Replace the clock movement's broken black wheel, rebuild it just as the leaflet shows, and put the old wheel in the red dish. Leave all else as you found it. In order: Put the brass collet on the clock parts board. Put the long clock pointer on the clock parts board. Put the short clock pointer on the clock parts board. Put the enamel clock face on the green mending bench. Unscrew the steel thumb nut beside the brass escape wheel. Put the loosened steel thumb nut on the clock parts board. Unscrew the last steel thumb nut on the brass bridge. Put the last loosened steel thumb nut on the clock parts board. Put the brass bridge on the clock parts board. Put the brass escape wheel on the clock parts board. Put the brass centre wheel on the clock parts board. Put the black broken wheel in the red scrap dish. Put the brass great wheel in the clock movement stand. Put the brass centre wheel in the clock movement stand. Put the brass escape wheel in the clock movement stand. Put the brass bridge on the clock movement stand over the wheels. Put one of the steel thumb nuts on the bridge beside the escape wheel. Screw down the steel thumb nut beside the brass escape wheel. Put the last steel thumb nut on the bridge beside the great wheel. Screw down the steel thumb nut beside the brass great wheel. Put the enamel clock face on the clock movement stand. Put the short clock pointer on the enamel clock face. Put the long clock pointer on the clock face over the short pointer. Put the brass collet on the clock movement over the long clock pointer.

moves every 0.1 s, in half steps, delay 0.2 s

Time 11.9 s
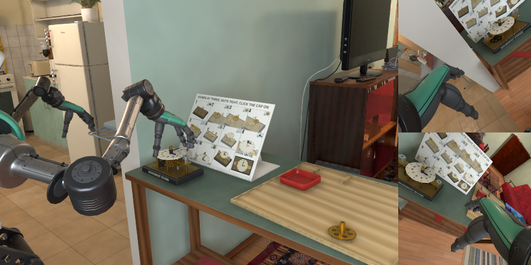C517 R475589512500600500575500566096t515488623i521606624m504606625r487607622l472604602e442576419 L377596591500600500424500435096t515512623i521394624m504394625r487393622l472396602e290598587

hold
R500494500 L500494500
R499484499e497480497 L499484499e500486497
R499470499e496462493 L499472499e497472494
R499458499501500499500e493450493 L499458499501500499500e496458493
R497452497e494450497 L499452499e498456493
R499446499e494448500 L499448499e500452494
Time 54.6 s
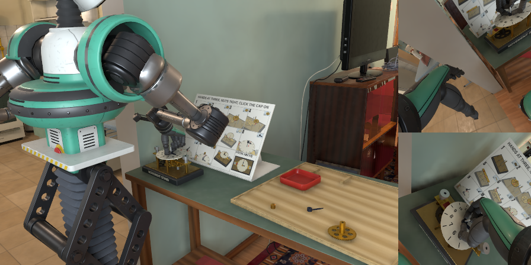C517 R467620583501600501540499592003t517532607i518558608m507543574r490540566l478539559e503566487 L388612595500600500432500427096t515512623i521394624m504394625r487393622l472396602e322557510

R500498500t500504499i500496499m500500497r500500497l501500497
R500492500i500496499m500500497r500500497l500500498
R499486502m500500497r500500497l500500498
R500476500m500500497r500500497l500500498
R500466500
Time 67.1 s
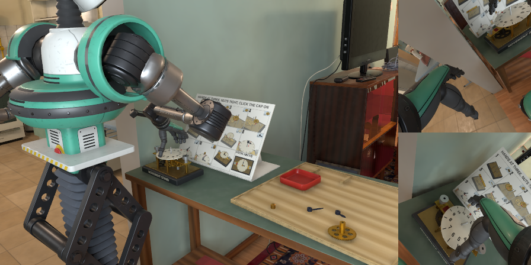C517 R466615584502600504540495592096t514472614i521621614m504622616r487623611l471618591e505563489 L388612595500600500432500427096t515512623i521394624m504394625r487393622l472396602e322557510

R499526497
R500522500502500501500
R500512500
hold
R500500500
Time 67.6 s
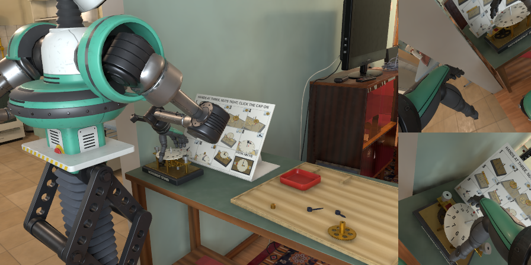C517 R466620584502600504540495592096t514472614i521621614m504622616r487623611l471618591e504564488 L388612595500600500432500427096t515512623i521394624m504394625r487393622l472396602e322557510

Rt501503502i500496502m500496502r500497502l501499502
R500500500t501505504i500494504m500494504r500495504l501497503
Rl501496504
Ri500496503m500495504r500495503l500495505
Ri500496503m500495503r500495503l500495504
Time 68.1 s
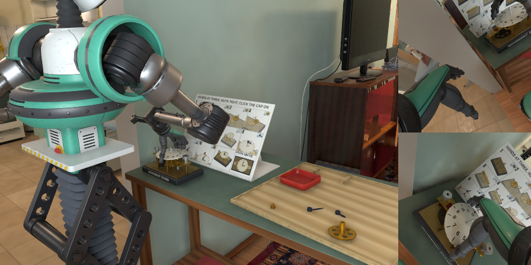C517 R466620584502600505540495592096t515476617i521617617m504617619r487619614l472616593e504565488 L388612595500600500432500427096t515512623i521394624m504394625r487393622l472396602e322557510

Rt500502500i500495503m500495503r500495503l500495504
Rt500503501i500495503m500494503r500496503l500496503
Rt500504502i500498501m500495503r500496503l500496503
Rt500503502i500499500m500495502r500495503l500494504
Rt500499500m500495501r500494502l500494504
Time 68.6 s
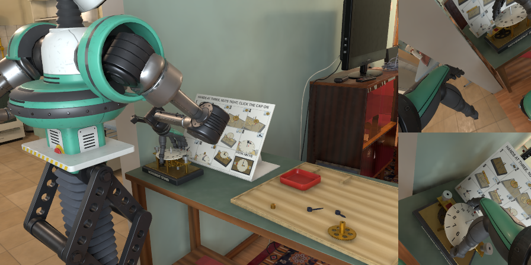C517 R466620584502600505540495592096t515480618i521612621m504609624r487612619l472609599e504565488 L388612595500600500432500427096t515512623i521394624m504394625r487393622l472396602e322557510

Rt500503501i500496502m500499500r500494501l500496502
Rt500507502i500495502m500499500
Rr500498501
Ri499495502m500497501r500497501
hold
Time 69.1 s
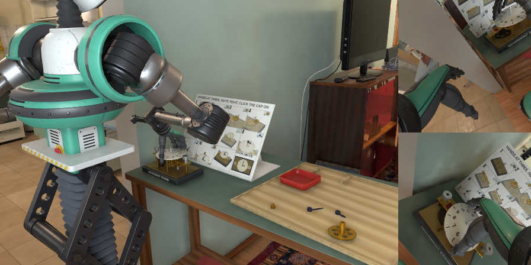C517 R466620584502600505540495592096t516482620i521611621m504608624r487607621l473600605e504565488 L388612595500600500432500427096t515512623i521394624m504394625r487393622l472396602e322557510

Rt499504501r501500500
Rr501497501
hold
Rt498504501i500494502r500499500
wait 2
R498498499
R498496499
R498492499
R498486499
R501484498
R501486498
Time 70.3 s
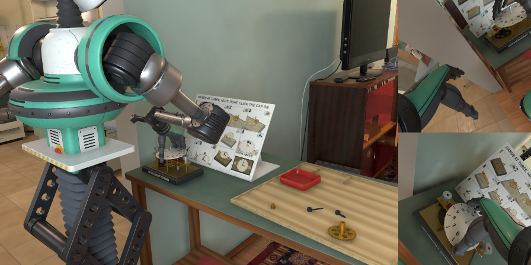C517 R465619583502600505540495592096t515483620i522611621m504608625r487608620l473599605e504565488 L388612595500600500432500427096t515512623i521394624m504394625r487393622l472396602e322557510

R500490500
hold
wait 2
Rt499503501i498495502
hold
hold
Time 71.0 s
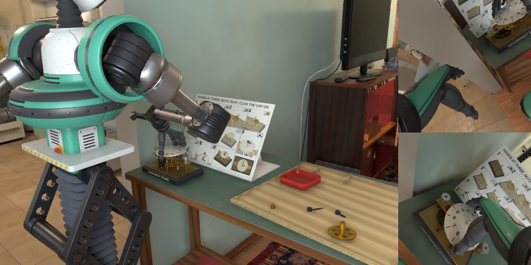C517 R465617583502600505540495591096t515483620i522611621m504608625r487608620l473599605e505564488 L388612595500600500432500427096t515512623i521394624m504394625r487393622l472396602e322557510

R501478498e509488505
R501456498
R503444495
R509444489
R524460477
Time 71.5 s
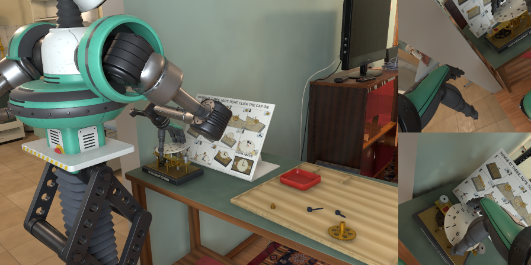C517 R466613583502600505540495592096t515482620i521611622m504608625r487608620l473600605e506562489 L388612595500600500432500427096t515512623i521394624m504394625r487393622l472396602e322557510

R540482463
R550496452499500502500e540488445
R555500448501500503500e542486439
R555502448
R553506447
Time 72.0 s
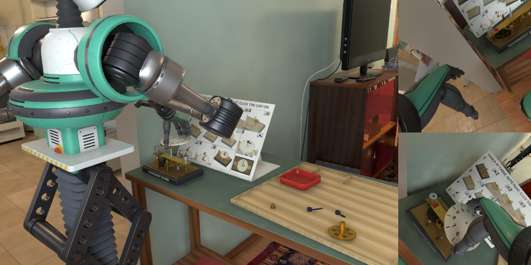C517 R473604576501600505540495592096t515482620i521611622m504608625r487608620l473600605e514559481 L387612595500600500432500427096t515512623i521394624m504394625r487393622l472396602e322557510

R553506447499500502500
R555508448
R554510450502500501500
R551514451e519476435
R547520453
